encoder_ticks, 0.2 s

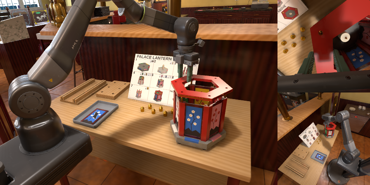R joints 26 50 59 0 70 -3, 590 -336 260, 0 0 -100, -40 -92 0, 43. Torso joints 540. Base. Camera -222 -630 610, 74 51 -44, 54 -84 -7
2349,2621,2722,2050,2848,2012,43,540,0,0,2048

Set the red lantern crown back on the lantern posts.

2348,2621,2723,2045,2846,2015,33,540,0,0,2048
